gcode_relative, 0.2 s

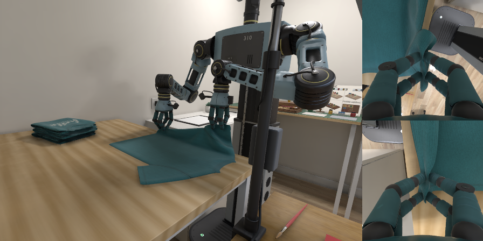R 321 -258 879, 0 0 -100, 100 7 0, 0, tips 19 -1 130, 19 16 129, -19 11 128, -19 -5 128. L 272 27 934, 0 0 -100, -96 -27 0, 0, tips 19 7 131, 19 -9 131, -19 -6 127, -19 10 128. Base. Camera 914 481 1114, -68 -71 -21, -73 69 4

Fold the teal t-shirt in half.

T1 G91 G1 X3.3 Y0.8 Z1.7 A-0.1 B1.6 C0.0 S0.0
T2 G91 G1 X14.5 Y1.9 Z3.9 A0.9 B1.7 C-3.6 S0.0
